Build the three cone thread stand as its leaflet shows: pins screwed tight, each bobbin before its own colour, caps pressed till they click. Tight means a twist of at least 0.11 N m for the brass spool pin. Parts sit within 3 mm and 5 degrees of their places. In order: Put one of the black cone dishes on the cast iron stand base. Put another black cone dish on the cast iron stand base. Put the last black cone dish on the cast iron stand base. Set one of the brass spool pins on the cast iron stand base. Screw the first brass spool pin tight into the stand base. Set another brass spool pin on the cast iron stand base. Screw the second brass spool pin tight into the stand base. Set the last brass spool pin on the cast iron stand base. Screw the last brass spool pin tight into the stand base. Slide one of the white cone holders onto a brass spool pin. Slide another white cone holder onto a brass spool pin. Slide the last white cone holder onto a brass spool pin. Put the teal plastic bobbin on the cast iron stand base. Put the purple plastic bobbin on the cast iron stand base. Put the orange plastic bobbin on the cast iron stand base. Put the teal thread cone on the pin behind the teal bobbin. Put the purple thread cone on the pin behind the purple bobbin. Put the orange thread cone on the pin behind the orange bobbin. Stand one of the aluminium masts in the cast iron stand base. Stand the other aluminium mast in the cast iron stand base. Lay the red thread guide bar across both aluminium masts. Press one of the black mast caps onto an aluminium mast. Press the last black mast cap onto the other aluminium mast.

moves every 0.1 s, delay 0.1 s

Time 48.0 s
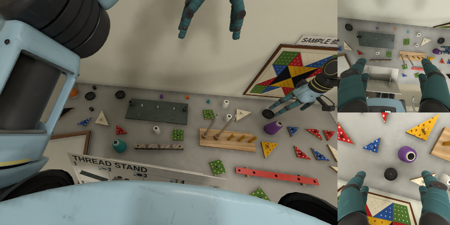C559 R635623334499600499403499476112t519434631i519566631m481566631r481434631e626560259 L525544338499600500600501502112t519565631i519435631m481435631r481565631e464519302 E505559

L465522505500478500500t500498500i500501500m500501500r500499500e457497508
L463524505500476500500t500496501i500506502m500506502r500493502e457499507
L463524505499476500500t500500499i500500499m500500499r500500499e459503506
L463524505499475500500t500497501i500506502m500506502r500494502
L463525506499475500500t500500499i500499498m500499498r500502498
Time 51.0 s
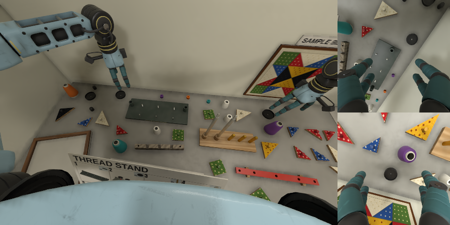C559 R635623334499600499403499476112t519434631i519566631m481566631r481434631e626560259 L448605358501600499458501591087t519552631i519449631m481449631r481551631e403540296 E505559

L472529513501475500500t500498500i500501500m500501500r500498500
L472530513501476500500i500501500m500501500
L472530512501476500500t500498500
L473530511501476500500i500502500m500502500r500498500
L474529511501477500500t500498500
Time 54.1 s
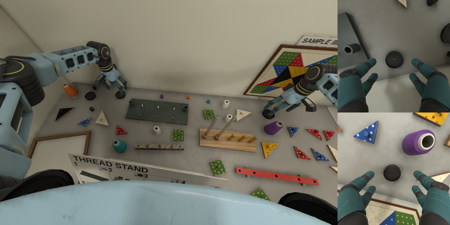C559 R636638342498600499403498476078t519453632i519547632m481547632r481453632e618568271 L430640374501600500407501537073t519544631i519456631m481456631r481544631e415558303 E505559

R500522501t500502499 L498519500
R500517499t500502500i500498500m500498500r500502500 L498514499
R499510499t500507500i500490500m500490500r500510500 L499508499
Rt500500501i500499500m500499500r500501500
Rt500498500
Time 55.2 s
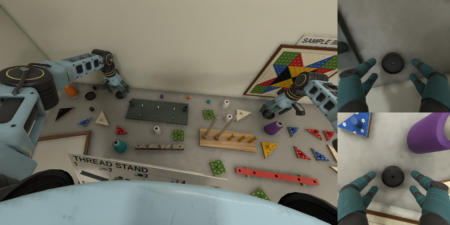C559 R636646343499600499403499476071t519456631i519543631m481543631r481457631e616571273 L429647374500600501407500536072t519544631i519456631m481456631r481544631e417562304 E505559

R500507499t500504500i500497500m500497500r500503500 L499508496t500493500i500510500m500511500r500490500
R500508499t500507500i500489500m500489500r500511500 L500508496t500499500i500501500m500501500r500499500
R500507498t500501500i500501500m500501500r500500499 L500508496t500494499i500508499m500508499r500492499
R500506498i500502500m500502500r500499500 L500507497t500501500i500498500m500498500r500502500
R499504498t500498500i500504500m500504500 L500505497
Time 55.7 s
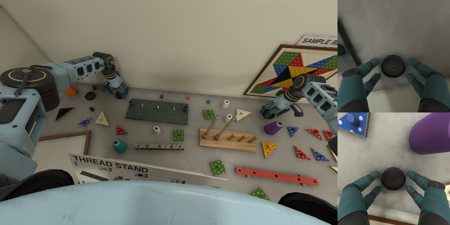C559 R636649343499600499403499476058t519462631i519537631m481537631r481464631e615572274 L429650373500600501407500536057t519537631i519464631m481464631r481536631e418563304 E505559

R499502499 L500503498i500496500m500496500
hold
hold
hold
Rt500505500i500495500m500495500r500505500 Lt500495500i500505500m500505500r500495500
hold
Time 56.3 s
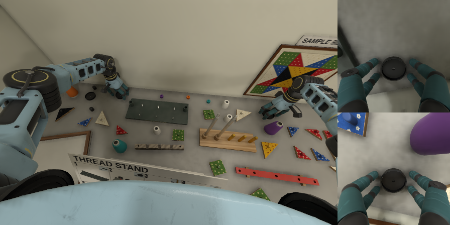C559 R636651343499600499403499476062t519461631i519539631m481539631r481461631e614572274 L430651373500600501407500536063t519539631i519461631m481461631r481539631e418564304 E505559

Rt500505500i500495500m500495500r500505500 Lt500495500i500505500m500505500
Rt500505500i500495500m500495500r500505500 Lt500495500i500505500m500505500r500495500
Rt500505500i500495500m500495500r500505500 Lt500495500i500505500m500505500r500495500
Rt500505500i500495500m500495500r500505500 Lt500495500i500505500m500505500r500495500
Rt500505500i500495500m500495500r500505500 Lt500495500i500505500m500505500r500495500
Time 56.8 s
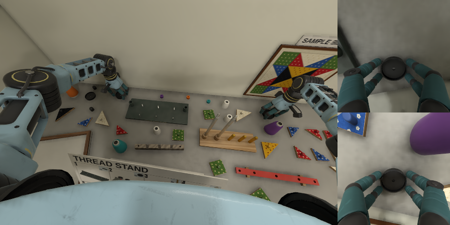C559 R636651343499600499403499476047t519469631i519532631m481532631r481469631e614572274 L430651373500600501407500536047t519531631i519468631m481468631r481531631e418564304 E505559

Rt500501500i500495500m500499500r500505500 Lt500495500i500505500m500502500r500494500
Rt500502499i500497499m500497499r500503499 Lt500499500i500502500r500498500
Rt500506499i500491498m500490498r500509498 Lt500496499i500508498m500509498r500492498
Rt500510498i500485496m500483496r500515496 Lt500491497i500515496m500516496r500486496
Rt500511498i500483496m500482496r500517496 Lt500489497i500518495m500519495r500482495
hold
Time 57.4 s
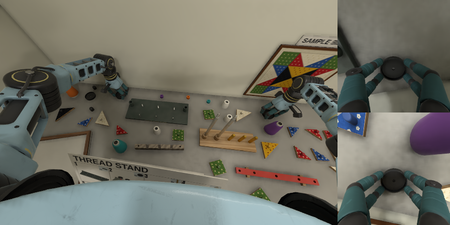C559 R636651343499600499403499476040t519472631i519528631m481529631r481472631e614572274 L430651373500600501407500536040t519527631i519471631m481470631r481528631e418564304 E505559

hold
R499497498 L499498498
R499496498 L499496498
R499493498 L499493498
R499491498 L499490498
R499488498 L499488498
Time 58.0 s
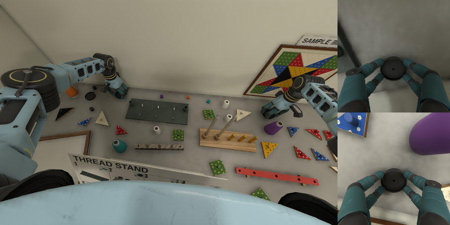C559 R636649343499600499403499476040t519472631i519528631m481529631r481472631e615572273 L429650373500600501407500536040t519527631i519471631m481470631r481528631e417563303 E505559

R499488498 L499488498
R500488498 L500489498
R499490499 L500490499
R500492499 L500492499
R499494499 L500494499
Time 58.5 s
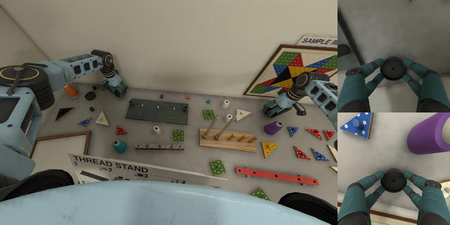C559 R636645343499600499403499476040t519472631i519528631m481529631r481472631e616570272 L429646373500600501407500536040t519527631i519471631m481470631r481528631e415561303 E505559

L499496498
R499497498 L499497498
hold
hold
hold
L502493497
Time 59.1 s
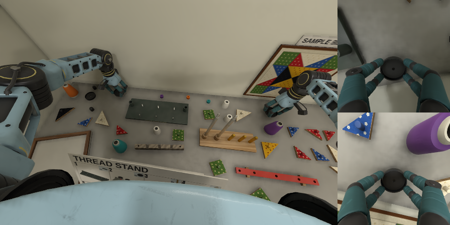C559 R636644343499600499403499476040t519472631i519528631m481529631r481472631e617570272 L429645373500600501407500536040t519527631i519471631m481470631r481528631e415560303 E505559

L504487495
L509479491e491484498
L514474488
L521475485500498500500
L528480483499496500500
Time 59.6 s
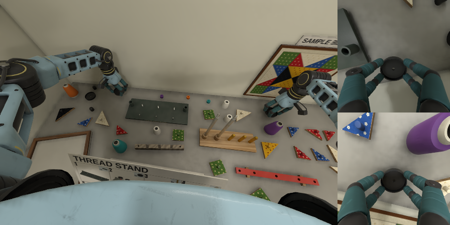C559 R636645343499600499403499476040t519472631i519528631m481529631r481472631e617570272 L433639371500600501407500536040t519527631i519471631m481470631r481528631e411555302 E505559

L535487481499495499500
L540493479499494499500
L543497478500493499500
L544499478500493500500
L545499478500492500500
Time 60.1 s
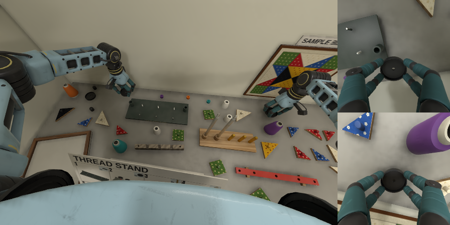C559 R636645343499600499403499476040t519472631i519528631m481529631r481472631e617570272 L447635364500600501404500529040t519527631i519471631m481470631r481528631e411552302 E505559

L546499479500492499500
L545500480500493499500
L544500480500493499500e518497509
L539500482499494499500
L534499484500495500500
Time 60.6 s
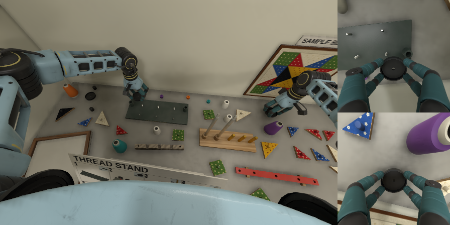C559 R636644343499600499403499476040t519472631i519528631m481529631r481472631e617570272 L464635357500600501402500519040t519527631i519471631m481470631r481528631e416550305 E505559

L527499487499496500500
L520498490500497500500
L512499493
L505499496500499499500
hold
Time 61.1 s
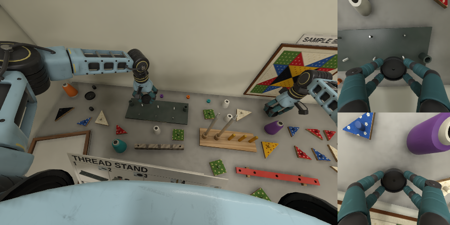C559 R636644343499600499403499476040t519472631i519528631m481529631r481472631e617570272 L474634353500600501401500515040t519527631i519471631m481470631r481528631e420549307 E505559

hold
hold
R499499499 L503501499
L506503498
L512505497
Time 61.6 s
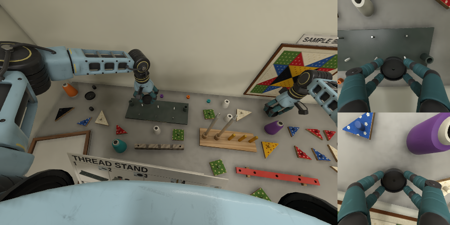C559 R636644343499600499403499476040t519472631i519528631m481529631r481472631e617570272 L475634353501600501401501514040t519527631i519471631m481470631r481528631e420549307 E505559

L516506496
L520507495
L523508494
L522509493
L520509493
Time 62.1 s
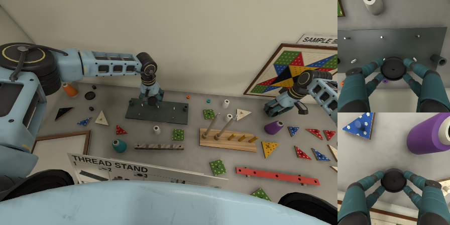C559 R636644343499600499403499476040t519472631i519528631m481529631r481472631e617570272 L483637352501600500401500514040t519527631i519471631m481470631r481528631e426551309 E505559

L515510494
L510512496
L506512497
L502510499
L500506499
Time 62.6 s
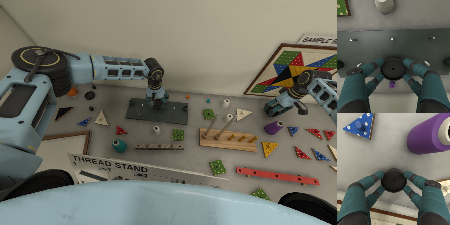C559 R636644343499600499403499476040t519472631i519528631m481529631r481472631e617570272 L487641351501600501401500514040t519527631i519471631m481470631r481528631e430554309 E505559

hold
Rt499510497i501484496m501484496r501516496
hold
Ri501484496m501483496r501516496 L499500499
Ri501484496m501483496r501516496
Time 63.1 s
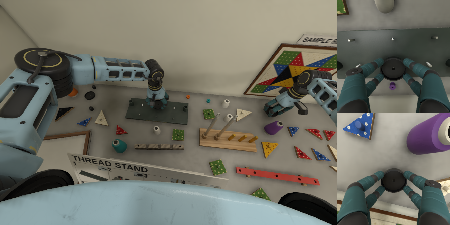C559 R636644343499600499403499476039t519472630i519528631m481529631r481472631e617570272 L487642351501600501401501514040t519527631i519471631m481470631r481528631e430555309 E505559

Ri501484496m501483496r501516496
Ri501484496m501483496r501516496
Ri501484496m501483496r501516496 L499500498
Ri501484496m501483496r501516496 L499501498
Ri501484496m501483496r501516496
Ri501484496m501483496r501516496 L499502499
Ri501484496m501483496r501516496 L499502499
Ri501484496m501483496r501516496 L499503499
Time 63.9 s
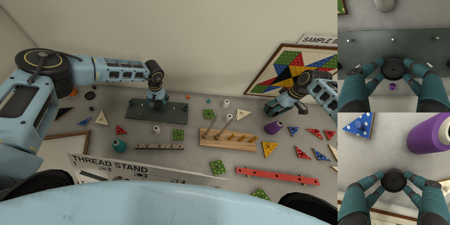C559 R636644343499600499403499476040t519472630i519528631m481529631r481472631e617570272 L487643350501600501401501514040t519527631i519471631m481470631r481528631e430555309 E505559

Ri501484496m501483496r501516496
Ri501484496m501483496r501516496 L499502499
Ri501484496m501483496r501516496 L499502499
Ri501484496m501483496r501516496
Ri501484496m501483496r501516496 L499501499
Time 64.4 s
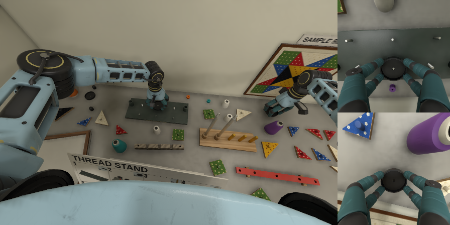C559 R636644343499600499403499476040t519472630i519528631m481529631r481472631e617570272 L487644350501600501401501514040t519527631i519471631m481470631r481528631e431556309 E505559

Ri501484496m501483496r501516496
Ri501484496m501483496r501516496 L499500499
Ri501484496m501483496r501516496
Ri501484496m501483496r501516496
Ri501484496m501483496r501516496
Ri501484496m501483496r501516496
Rt500510498i501484496m501483496r501516496
Ri501484496m501483496r501516496 L499500499
Ri501484496m501483496r501516496 L499501499
Ri501484496m501483496r501516496 L499502499
Ri501484496m501483496r501516496 L499503499i501517496m501517496r501483495
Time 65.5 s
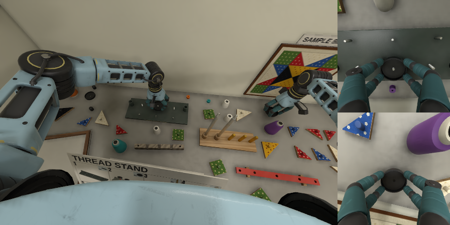C559 R636644343499600499403499476039t519472630i519528631m481529631r481472631e617570272 L487645350501600501401501514040t519527631i519471631m481470631r481528631e431556309 E505559

Ri501484496m501483496r501516496 L499504499i501517496m501517496r501483495
Ri501484496m501483496r501516496 L499505499i501517496m501517496r501483495
Ri501484496m501483496r501516496 L499504499i501517496m501517496r501483495
Ri501484496m501483496r501516496 L499504499i501517496m501517496r501483495
Ri501484496m501483496r501516496 Li501517496m501517496r501483495
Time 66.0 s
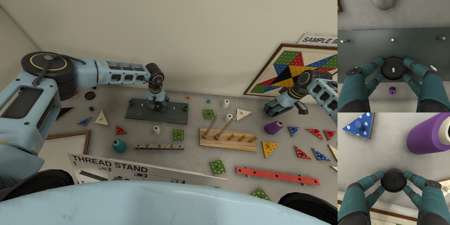C559 R636644343499600499403499476039t519472630i519528631m481529631r481472631e617570272 L487647350501600501401501514040t519527631i519471631m481470631r481528631e431557309 E505559

Ri501484496m501483496r501516496 Li501517496m501517496r501483495
Ri501484496m501483496r501516496 Li501517496m501517496r501483495
Ri501484496m501483496r501516496 Lt499491498i501517496m501517496r501483496
Ri502484496m502483496r502516496 Li501517496m501517496r501483496
Ri502484496m502483496r502517496 Li501517496m501517496r501483496
Ri502484496m502483496r502517496 Li501517496m501517496r501483496
Ri502484496m502483496r502516496 Li501517496m501517496r501483496
Rt499509498i502484496m502483496r502516496 Lt500493499i501513497m501513497r501487497
Ri502484496m502483496r502516496 Lt500498499i500504499m500505499r500496499
Ri502484496m502483496r502516496 Lt500501500i500499500m500499500r500501500
Ri502484496m502483496r502516496 Lt500503500i500497500m500497500r500503500
Ri502484496m502483496r502516496 Lt500505500i500495500m500495500r500505500
Ri502484496m502483496r502516496 Lt500510500i500491500m500491500r500509500
